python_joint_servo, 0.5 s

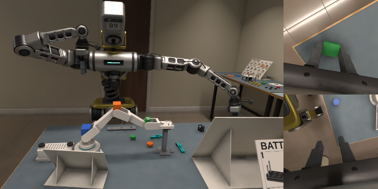R joints 113 49 -65 140 -47 104 13, 208 -161 327, 0 0 -100, 100 -6 0, 35. L joints 83 86 -126 44 -57 47 -2, 273 769 22, 17 20 -97, 76 -66 0, 35. Torso joints 472. Base. Camera 1268 3 513, -95 14 -28, 14 99 4
right.servo_j([1.974, 0.863, -1.131, 2.438, -0.814, 1.809, 0.222])
right.gripper.move(0.035)
left.servo_j([1.451, 1.497, -2.193, 0.763, -0.987, 0.818, -0.028])
left.gripper.move(0.035)
torso.move(0.472)
base.move(0.000, 0.000, 0.000)

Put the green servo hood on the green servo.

left.servo_j([1.625, 1.498, -2.023, 0.899, -1.337, 1.254, -0.046])
left.gripper.move(0.025)
